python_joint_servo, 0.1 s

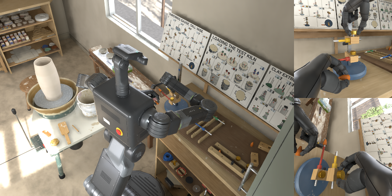R joints 75 15 -81 107 36 -81 31, 468 52 191, 35 -26 -90, 63 78 2, 17, tips 15 31 125, 24 64 125, 6 62 125, -10 43 56, -22 42 51. L joints 16 60 -53 109 8 4 80, 404 141 61, 16 -73 -66, -88 19 -44, 9, tips 15 -34 125, 24 -59 126, 6 -58 126, -10 -42 59, -21 -40 54. Torso joints 380. Base. Camera -613 -739 1315, 54 51 -67, 69 -72 0
right.servo_j([1.313, 0.264, -1.421, 1.862, 0.628, -1.409, 0.533])
right.gripper.move(0.017)
right.move_thumb(0.015, 0.031, 0.125)
right.move_index(0.024, 0.064, 0.125)
right.move_middle(0.006, 0.062, 0.125)
right.move_ring(-0.010, 0.043, 0.056)
right.move_little(-0.022, 0.042, 0.051)
left.servo_j([0.283, 1.042, -0.926, 1.897, 0.133, 0.071, 1.402])
left.gripper.move(0.009)
left.move_thumb(0.015, -0.034, 0.125)
left.move_index(0.024, -0.059, 0.126)
left.move_middle(0.006, -0.058, 0.126)
left.move_ring(-0.010, -0.042, 0.059)
left.move_little(-0.021, -0.040, 0.054)
torso.move(0.380)
base.move(0.000, 0.000, 0.000)

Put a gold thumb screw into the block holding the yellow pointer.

right.servo_j([1.319, 0.203, -1.431, 1.830, 0.591, -1.532, 0.624])
right.gripper.move(0.002)
right.move_thumb(0.016, 0.041, 0.122)
right.move_index(0.023, 0.058, 0.123)
right.move_middle(0.006, 0.059, 0.124)
right.move_ring(-0.011, 0.042, 0.056)
left.servo_j([0.282, 1.041, -0.926, 1.899, 0.132, 0.068, 1.401])
left.gripper.move(0.000)
left.move_thumb(0.015, -0.041, 0.123)
left.move_index(0.023, -0.056, 0.125)
left.move_middle(0.007, -0.053, 0.124)
left.move_ring(-0.011, -0.042, 0.059)
